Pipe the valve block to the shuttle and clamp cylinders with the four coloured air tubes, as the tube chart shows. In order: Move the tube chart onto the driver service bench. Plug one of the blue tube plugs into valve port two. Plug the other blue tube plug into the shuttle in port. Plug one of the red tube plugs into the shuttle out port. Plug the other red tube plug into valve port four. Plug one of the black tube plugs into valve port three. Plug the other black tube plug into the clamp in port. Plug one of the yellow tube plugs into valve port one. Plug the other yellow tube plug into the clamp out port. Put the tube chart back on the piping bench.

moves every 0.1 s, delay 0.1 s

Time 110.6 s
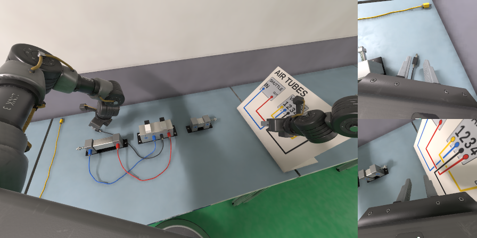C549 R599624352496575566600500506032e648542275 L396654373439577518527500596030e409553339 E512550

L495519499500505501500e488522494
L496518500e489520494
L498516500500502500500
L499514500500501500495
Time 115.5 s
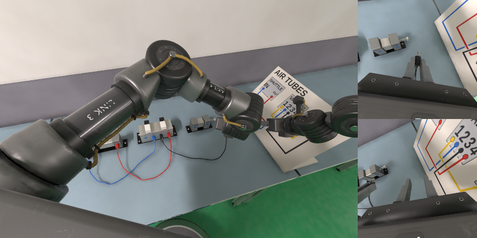C549 R599624352496575566600500506032e648542274 L555636357511577563599500483014e498550325 E512550

L470535514501473500500
L480535514501477500500e506547489
L488532513501482500500e503552488
L490529511500486500500e500550488
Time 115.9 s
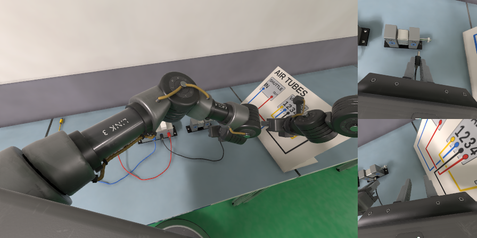C549 R599624352496575566600500506032e648542275 L547650362491577563599499515014e501567321 E512550

L491520512500490501500e498534491
L492512512501494501500e499519494
L495505509501497500500e499508498
Le499503500
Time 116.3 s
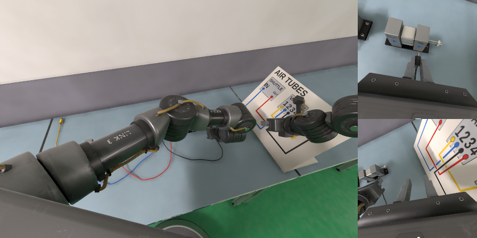C549 R599624352496575566600500506032e648542275 L545655366484577562597500525014e501577318 E512550

hold
hold
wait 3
L499499504
L498499507
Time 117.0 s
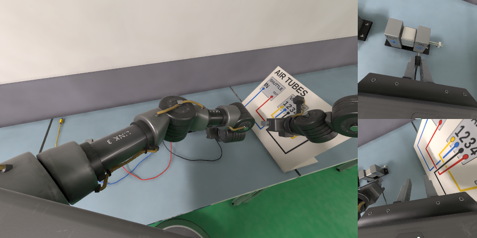C549 R599624352496575566600500506032e648542275 L545655367484577562597500526014e501577318 E512550

L497499508500499500500
L498500507
L498500506
L498499507
